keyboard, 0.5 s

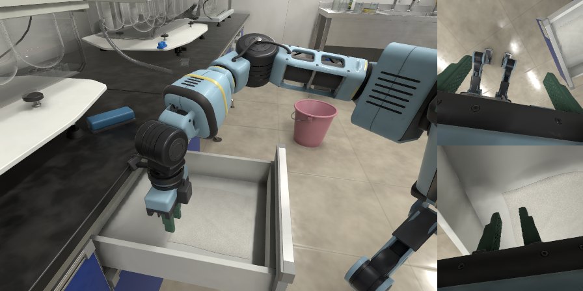R -93 448 364, 1 100 0, 23 -1 97, 28. L 251 86 161, 0 100 0, -57 0 82, 110. Camera 1111, 1 55 83, 100 -2 0

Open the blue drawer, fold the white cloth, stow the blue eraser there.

R> a8 f51 s2
